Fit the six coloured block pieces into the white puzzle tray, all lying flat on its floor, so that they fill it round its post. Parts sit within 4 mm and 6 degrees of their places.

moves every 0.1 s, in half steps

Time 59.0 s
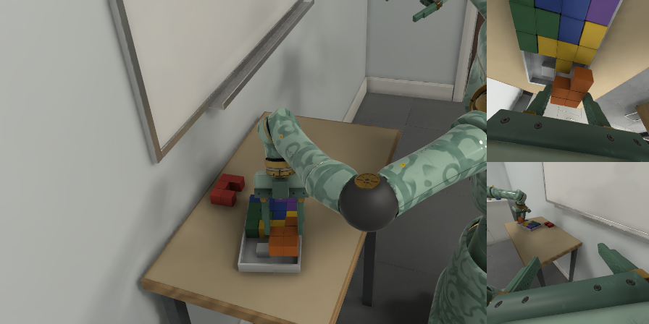C537 R595647618414528459452474584110e686680611 L498695448495590457599499487059e533640406

hold
hold
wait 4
L498502501
L498506501501498502500
L498506501
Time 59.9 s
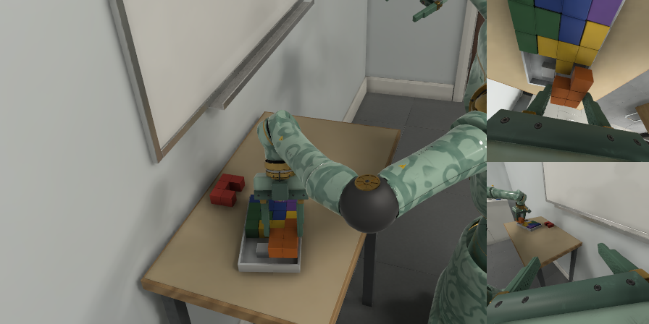C537 R595647618414529459452474584110e686680611 L498696448495590457599499487059e533640406

L500504500
L502506499
L502510499
L500510500
L497510502
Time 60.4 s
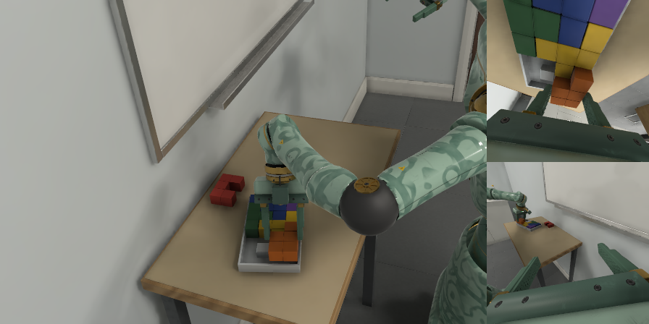C537 R595647618414529459452474584110e686680611 L498698448495590458599500488059e533642406

L498512501
L500514500
L502516499
L502518499
L503514501
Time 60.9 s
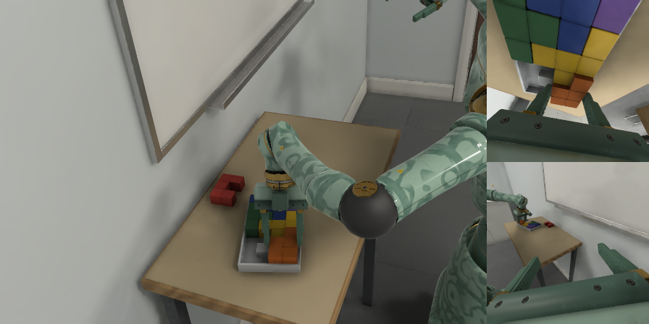C537 R595647618414528459452474584110e686680611 L498703448495590458599500488059e533644406

L500508500
hold
hold
hold
L500500500500500500512
hold
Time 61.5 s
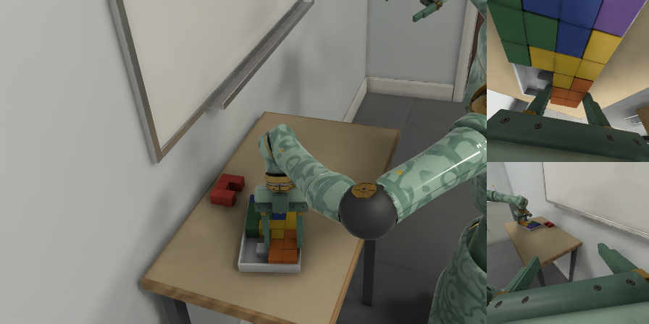C537 R595647618414528459452474584110e686680611 L498704448495590457599500488064e533645407

hold
hold
L502498499
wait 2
L500484500
L499466503
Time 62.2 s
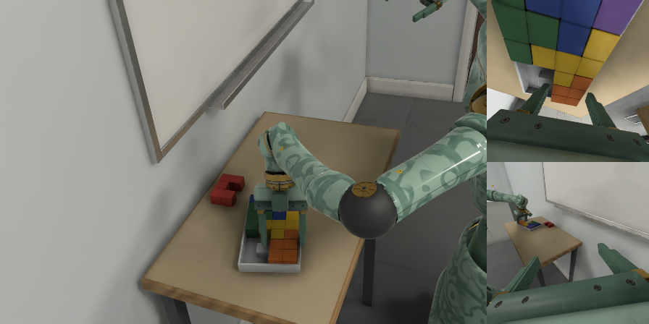C537 R595647618414528459452474584110e686680611 L498702448495590458599500488071e533644407

L494454513503494505500
L485452524507488510500
L479466533512482514500
L477482534515476519500
L477490534518472519500
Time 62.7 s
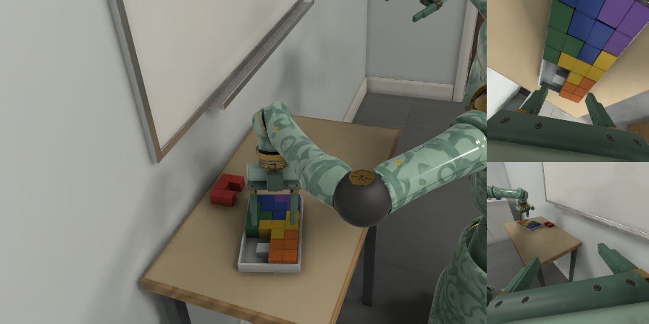C537 R595647618414528459452474584110e686680611 L493693455490593465599513504071e531640409

L477492534518472519500
L477494534518472519500
L477496534519472518500
L477498534521472517500
L478498536520472516500
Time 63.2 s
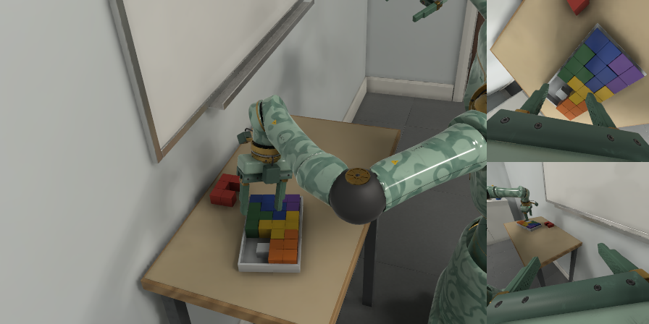C537 R595647618414528459452474584110e686680611 L486692465482596478591525534071e529641412

L478498536520472516500
L477498534522472514500
L477498534522472514500
L477498534522472514500
L479500533523474513500
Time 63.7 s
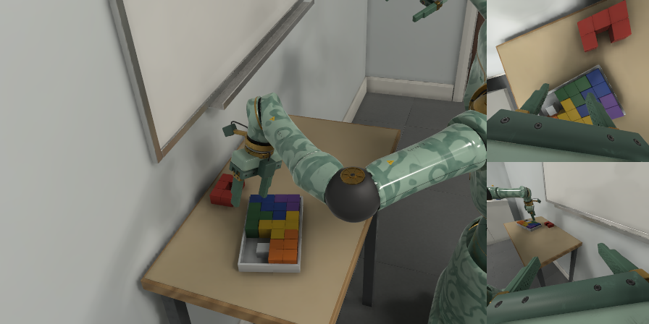C537 R595647618414529459452474584110e686680611 L480692475473596492574526562071e528643415

L479500533524474511500
L479500533524472511500
L477500534524472511500
L477500534526474509500
L477500534526474509500
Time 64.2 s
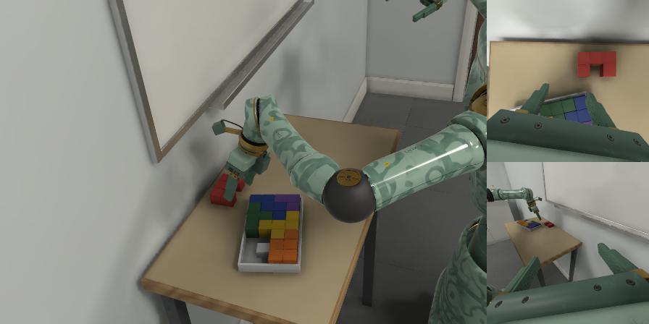C537 R595647618414529459452474584110e686680611 L474693485465593505552515584071e527645418

L479502533523474506500
L479502533523476506500
L479506533521482506500
L481508532515486504500
L483510526508492502500
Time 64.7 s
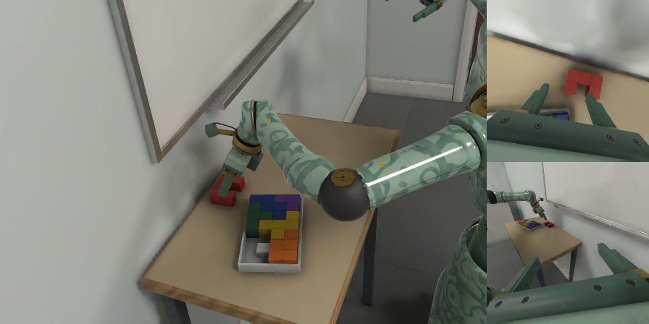C537 R595647618414529459452474584110e686680611 L468694494459590514535501594071e526648422

L488512518
L494508509
L499502503501500502500
hold
hold
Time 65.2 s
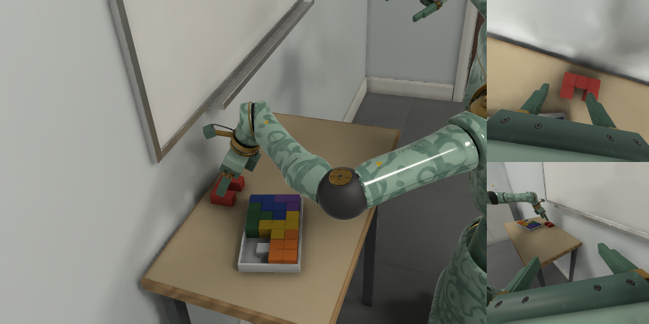C537 R595647618414528459452474584110e686680611 L466696496459590515535500594071e526650425

hold
L500510500500500500478e498498501
L499524503
L498532504
L499536503
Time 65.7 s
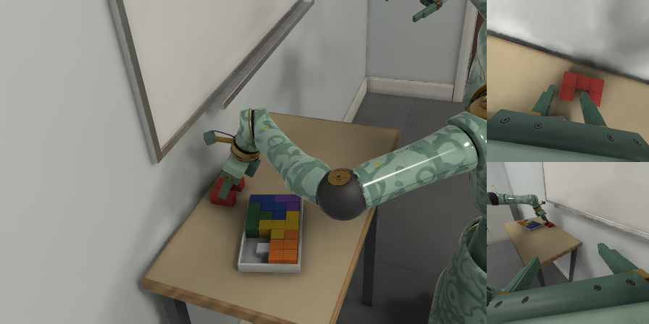C537 R595647618414528459452474584110e686680611 L466702496459590515535500594049e525651425

L500530500
L502520499
L500510500
hold
hold
L502498499
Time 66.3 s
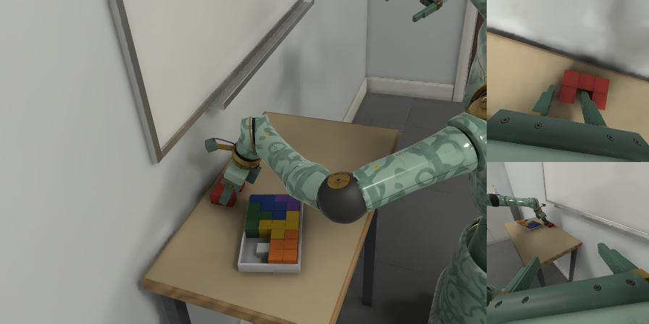C537 R595647618414528459452474584110e686680611 L466706496459590515535500594049e526653426

L502498499500500500460
L502498499500500500460
L500498500500500500460
hold
L502496499
L502486499
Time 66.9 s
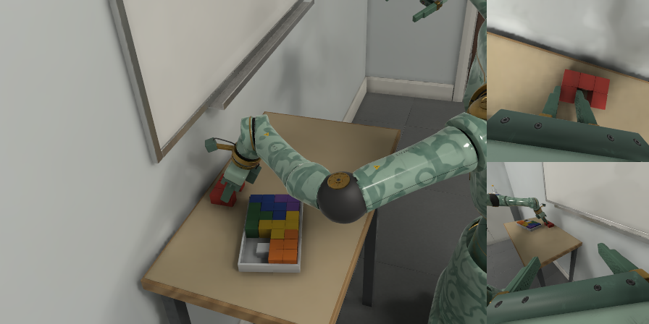C537 R595647618414528459452474584110e686680611 L466706496459590515535500594028e526653426

L500472500
L501452497
L505438489
L514440464500496500500
L523454434500492500500
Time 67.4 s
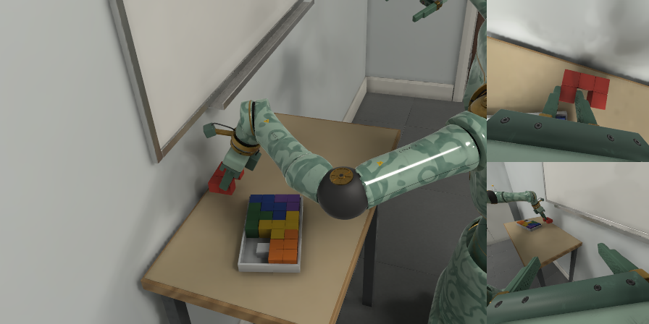C537 R595647618414528459452474584110e686680611 L467693493458590514534501594028e526648422

L528470416500490500500
L533486408501488497500
L532494404499486498500
L534498403499486498500
L535502405499488498500
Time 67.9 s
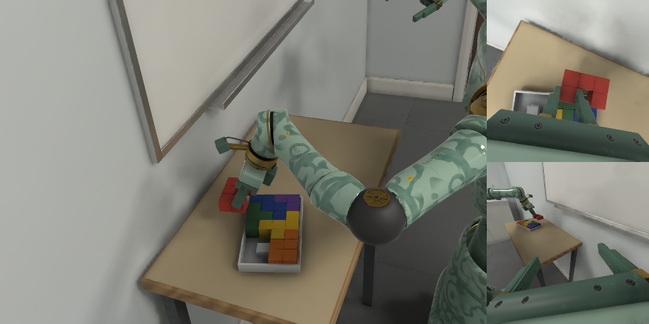C537 R595647618414528459452474584110e686680611 L476689468457590510523500597028e537644401

L532504404499488498500
L530506412499488498500
L527510422500490500500
L521514438500492500500
L517516453
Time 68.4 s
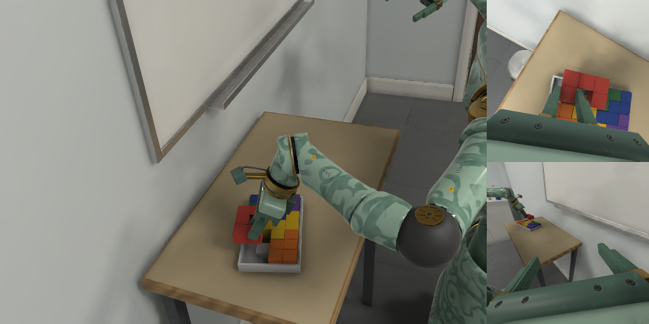C537 R595647618414528459452474584110e686680611 L483691446457590506513500599028e551640386

L511518469
L506516484
L504510495
hold
hold
L500498500
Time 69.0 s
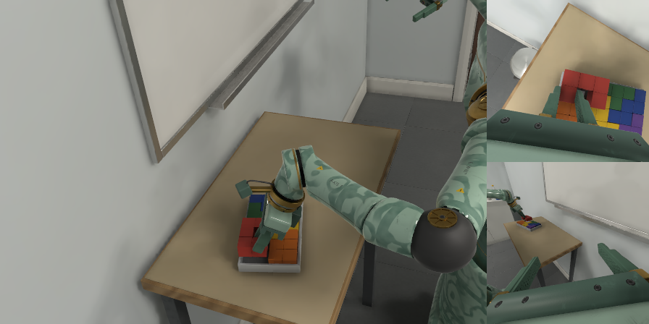C537 R595647618414528459452474584110e686680611 L485695442457590505513501599028e554640383

hold
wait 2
L502502499500498500500
L502506499501496502500
L502506499
L502504499
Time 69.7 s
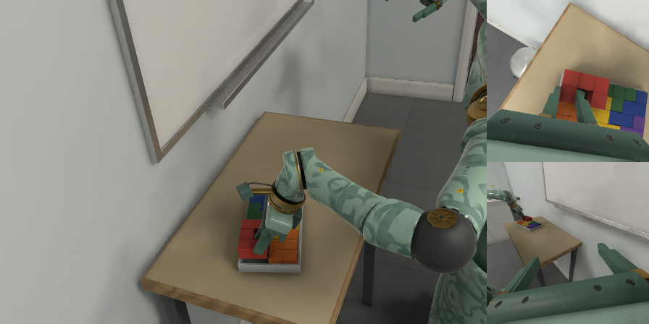C537 R595647618414528459452474584110e686680611 L485696442456590505511500599028e554640383

L500506500
L500510500
L503510501
L504510502
L504512502
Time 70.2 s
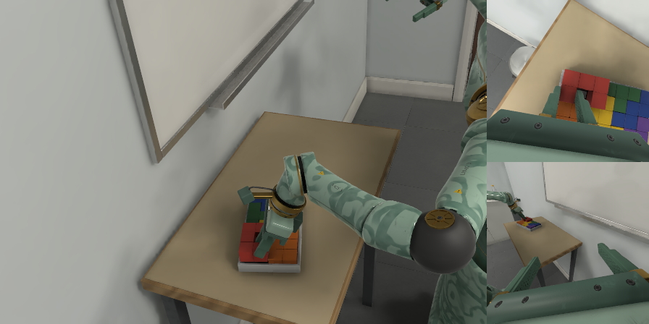C537 R595647618414528459452474584110e686680611 L485699442456590505511500599028e554640383

L503514501
L500516500
L499520498
L500514500
L500508500500500500500
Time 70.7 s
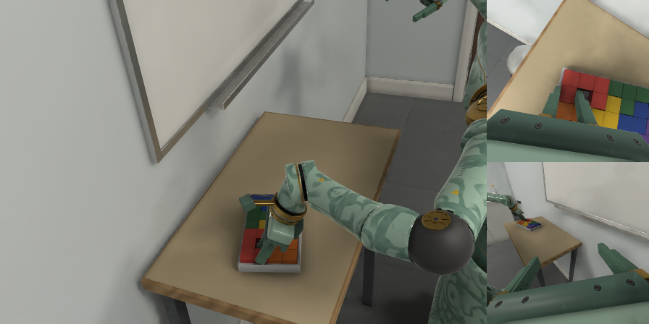C537 R595647618414528459452474584110e686680611 L485704442456590505511500599028e554641384

hold
hold
hold
L500498500498500501513
hold
hold
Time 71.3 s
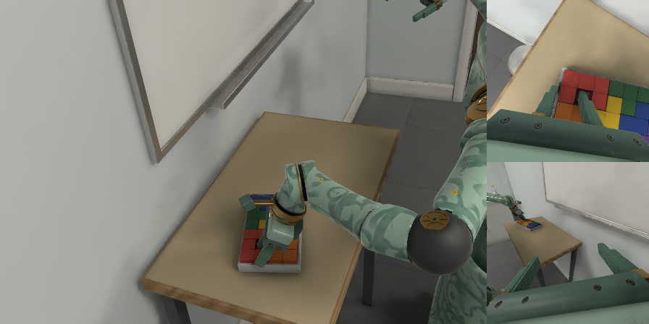C537 R595647618414528459452474584110e686680611 L485704442456590504512501599041e553641384

hold
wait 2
L502486499
L502472499
L504456499
L510442501499500498500
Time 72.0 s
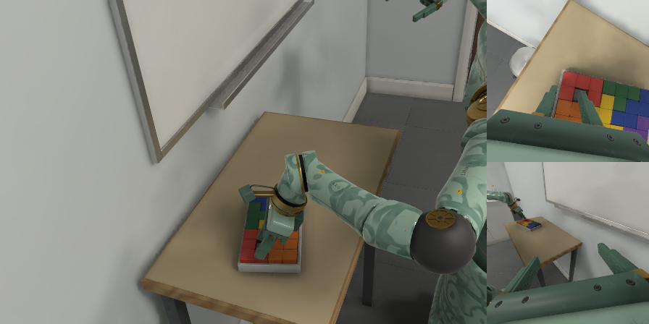C537 R595647618414528459452474584110e686680611 L486697442456590504511501599041e554640383

L523428502496498498500
L534422501494498499500
L542426501494498499500
L542436501495500496500
L536448500496500498500
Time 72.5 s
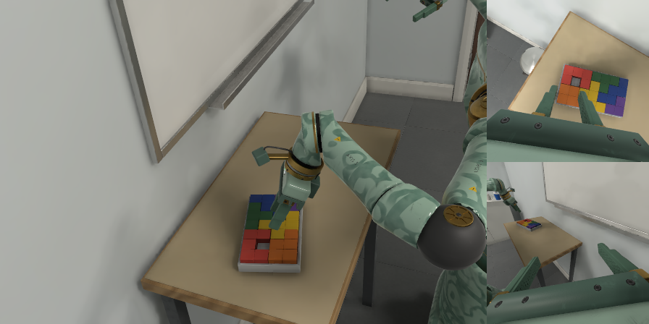C537 R595647618414528459452474584110e686680611 L495677443457590500511505599041e556637382

L530458502496498498500
L523470502
L514480500
L509490499
hold
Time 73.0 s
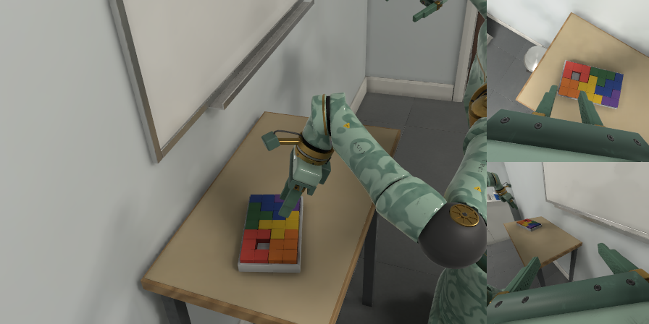C537 R595647618414528459452474584110e686680611 L500671443458591498510507599041e557636381

hold
hold
hold
hold
hold
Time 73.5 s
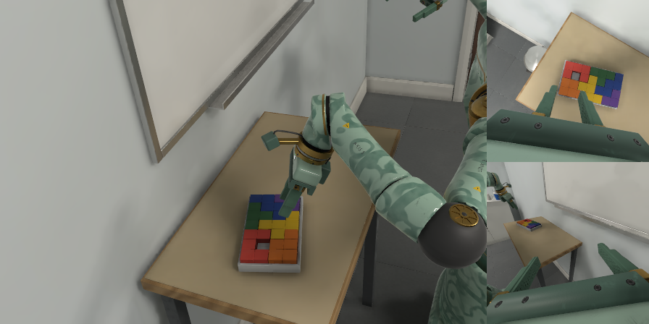C537 R595647618414528459452474584110e686680611 L500671443458591498510507599041e557636381

hold
hold
hold
hold
hold
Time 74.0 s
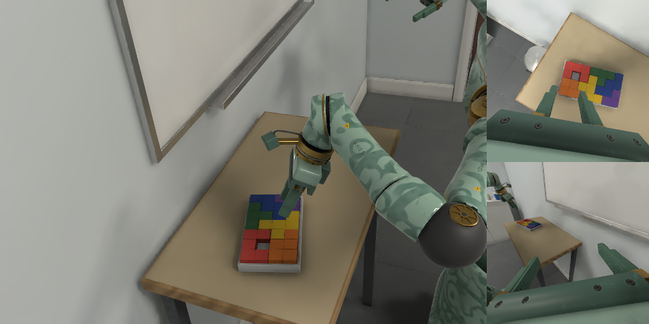C537 R595647618414528459452474584110e686680611 L500671443458591498510507599041e557636381

done
